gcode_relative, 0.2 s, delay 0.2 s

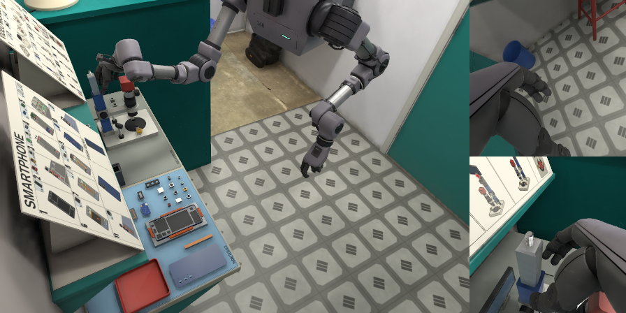R 602 -371 1101, 48 -10 -87, -26 -97 -3, 51, tips 15 14 124, 23 79 126, 5 80 125, -11 40 65, -27 38 59. L 80 304 829, -34 10 -94, -94 7 34, 79, tips 15 0 124, 25 -93 125, 5 -94 126, -11 -40 66, -27 -38 59. Base. Camera 984 699 1857, -50 -47 -73, -72 69 5

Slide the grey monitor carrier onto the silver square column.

T1 G91 G1 X-3.6 Y0.2 Z8.1 A-0.1 B0.5 C1.5 S52.1
T1 M100 (thumb) 0.0 -1.6 0.0
T1 M100 (index) -0.4 1.4 0.0
T2 G91 G1 X0.0 Y0.0 Z0.0 A0.0 B0.0 C0.0 S78.8
